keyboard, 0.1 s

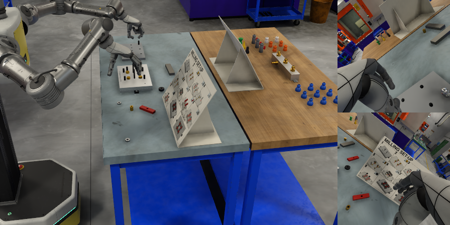R -188 774 1525, 0 100 0, 99 0 17, 104, tips 9 -10 133, 25 112 135, 7 113 135, -11 113 131. L -198 942 2306, 6 100 0, -99 6 -13, 11, tips 17 -32 122, 18 -70 124, 6 -47 80, -11 -44 71. Base. Camera 1035, 0 54 84, 100 0 0

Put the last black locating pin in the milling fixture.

L> d2 f7 w22
